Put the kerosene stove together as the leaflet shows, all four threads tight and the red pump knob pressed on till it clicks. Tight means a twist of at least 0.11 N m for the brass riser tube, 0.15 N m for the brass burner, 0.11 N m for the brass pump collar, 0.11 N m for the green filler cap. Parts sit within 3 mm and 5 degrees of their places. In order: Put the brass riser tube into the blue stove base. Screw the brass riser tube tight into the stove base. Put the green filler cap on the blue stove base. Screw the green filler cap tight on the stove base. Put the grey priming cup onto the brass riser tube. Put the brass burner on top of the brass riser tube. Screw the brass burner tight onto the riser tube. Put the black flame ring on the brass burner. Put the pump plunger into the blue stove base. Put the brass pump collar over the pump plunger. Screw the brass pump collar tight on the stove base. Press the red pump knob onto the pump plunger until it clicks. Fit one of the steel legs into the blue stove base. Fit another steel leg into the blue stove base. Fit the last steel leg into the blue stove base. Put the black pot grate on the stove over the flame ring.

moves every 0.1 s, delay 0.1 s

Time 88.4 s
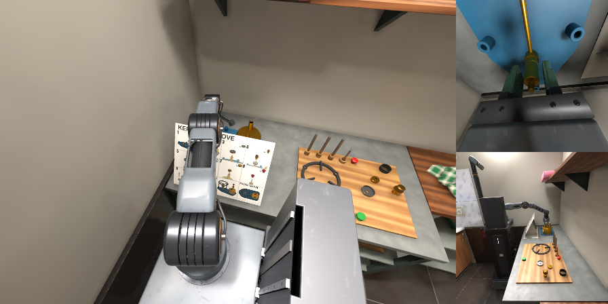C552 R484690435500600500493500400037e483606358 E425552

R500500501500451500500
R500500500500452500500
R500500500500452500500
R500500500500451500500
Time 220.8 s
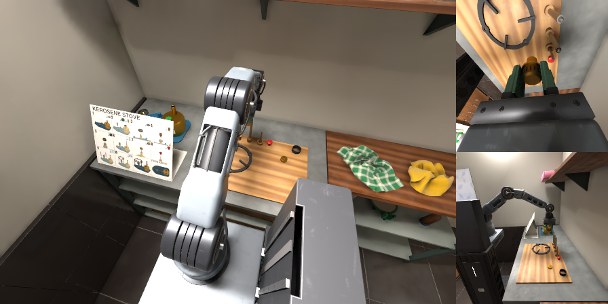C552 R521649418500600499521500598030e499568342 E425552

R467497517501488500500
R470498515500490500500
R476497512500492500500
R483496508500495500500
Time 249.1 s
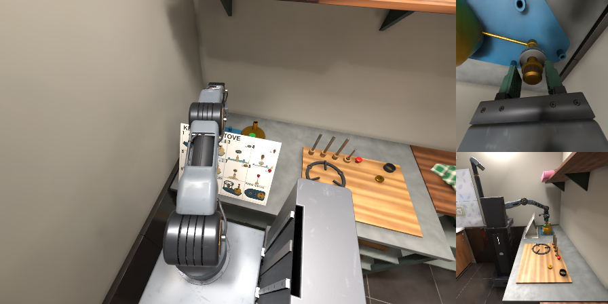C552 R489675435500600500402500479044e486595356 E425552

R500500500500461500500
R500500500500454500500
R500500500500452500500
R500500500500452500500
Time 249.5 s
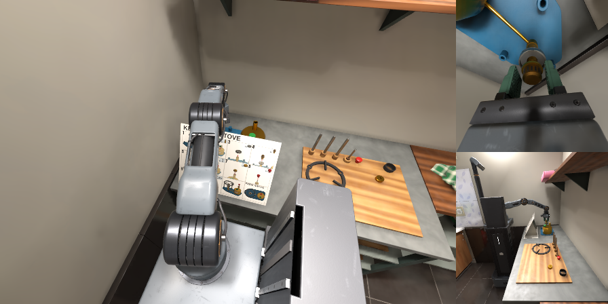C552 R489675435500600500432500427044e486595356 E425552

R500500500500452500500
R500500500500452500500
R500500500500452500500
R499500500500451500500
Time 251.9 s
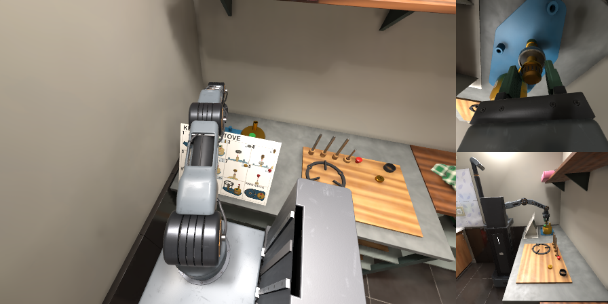C552 R489675435500600500450500586044e486595356 E425552

R500500500500452500500
R500500500500457500500
R501500500500467500500
R500500500500479500500
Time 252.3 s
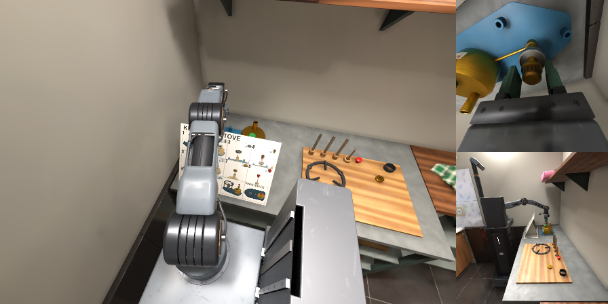C552 R489675435500600500407500536044e486595356 E425552

R500500500500491500500
hold
hold
R500500500500501500496
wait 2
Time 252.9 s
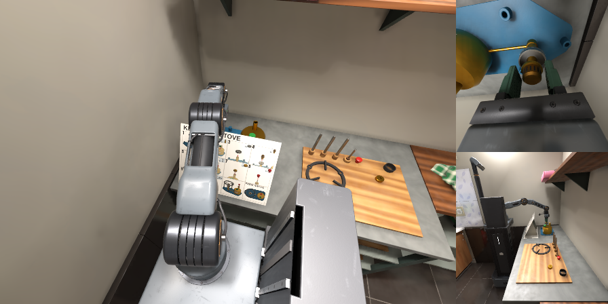C552 R489675435500600500403500524044e486595356 E425552

R500500500500500500506
R500500500500500500506
R500500500500500500506
R500500499500500500506
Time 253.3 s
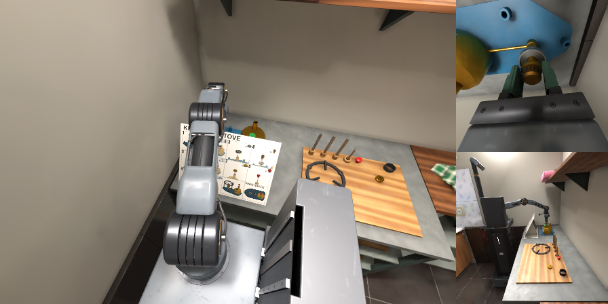C552 R489675435500600500403500524036e486595356 E425552

R500500499500500500506
R500499500500500500506
R500499501500500500506
R500499500500500500506
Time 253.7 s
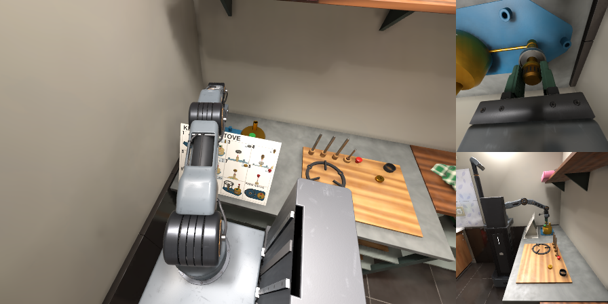C552 R489675435500600500403500524031e486595356 E425552

hold
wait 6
R500499501
R500500501500501500500
R500500501500508500500
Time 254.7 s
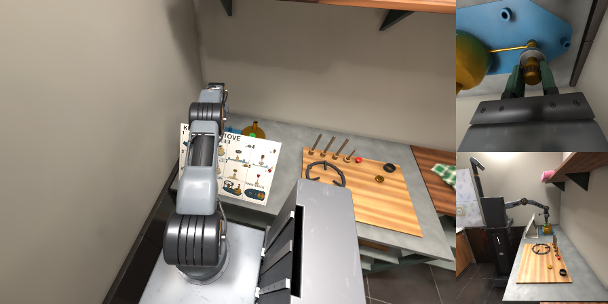C552 R489675435500600500403500524030e486595356 E425552

R501500501500518500500
R501500501500529500500
R501500501500537500500
R501500501500541500500
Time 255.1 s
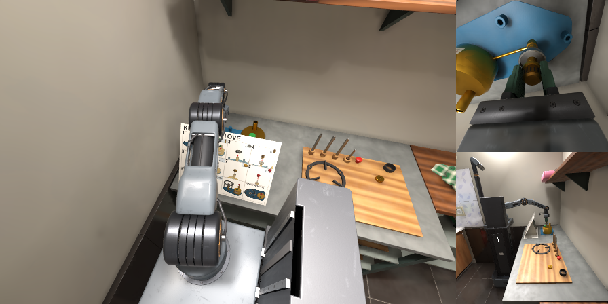C552 R489675435500600500416500554030e486595356 E425552

R500499501500541500500
R501499500500542500500
R501499500500541500500
R501499500500541499500
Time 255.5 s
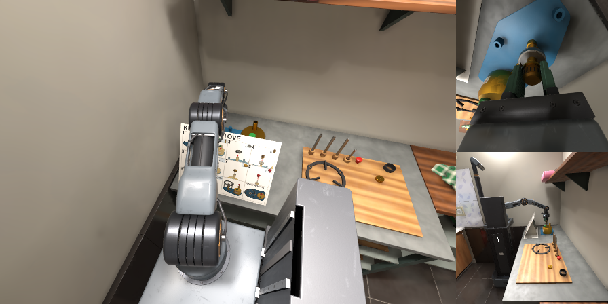C552 R489675435500600500463500593030e486595356 E425552

R501499500500541500500
R501499500500541500500
R501499500500541500500
R501499500500541500500
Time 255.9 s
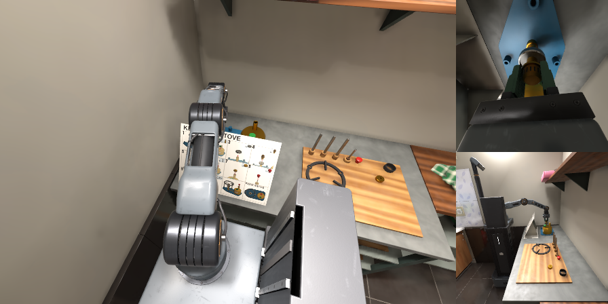C552 R489675436500600500523500597030e486596356 E425552

R501499500500541500500
R501499499500541500500
R501499499500541499500
R501500499500541500500
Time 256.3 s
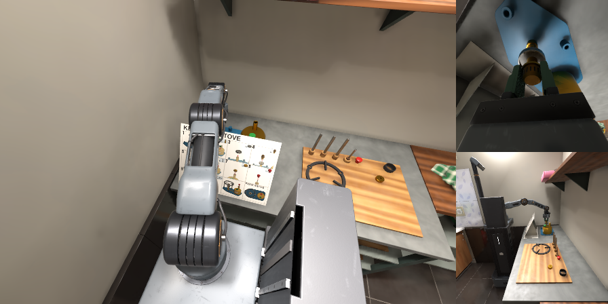C552 R489675436500600500576500565030e486596356 E425552

R501500499500541500500
R501499499500541500500
R500499499500541500500
R500499499500541500500
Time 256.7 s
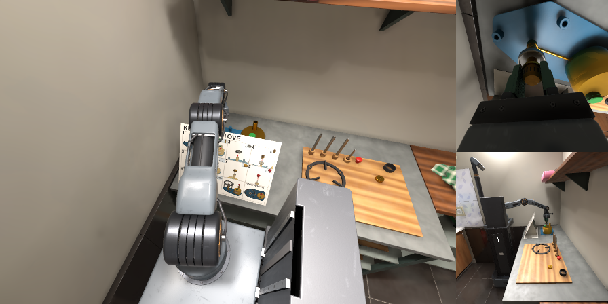C552 R489675436500600500600500508030e486596356 E425552

R500499499500541500500
R500499499500541500500
R500499499500540500500
R500499499500540500500
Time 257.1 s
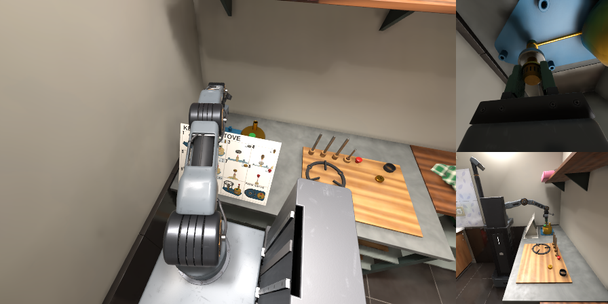C552 R490675436500600500586500449030e486596356 E425552

R500499499500541500500
R500499499500541500500
R500499500500541500500
R499499500500541500500
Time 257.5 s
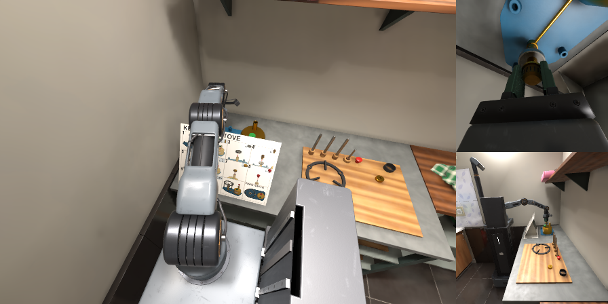C552 R490675435500600500540500408030e486596356 E425552

R499498500500540500500
R499498500500541500500
R499498500500541500500
R499499500500541500500
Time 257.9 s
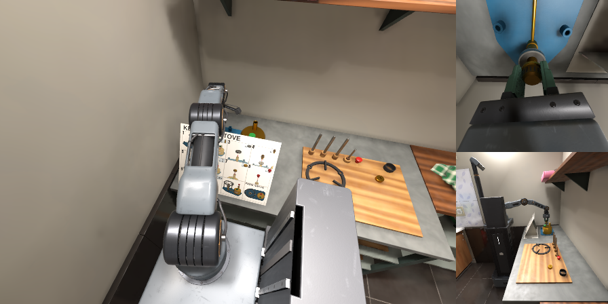C552 R490675435500600500479500402030e486596356 E425552

R499499500500541500500
R499499501500541500500
R499499501500540500500
R499499501500540500500
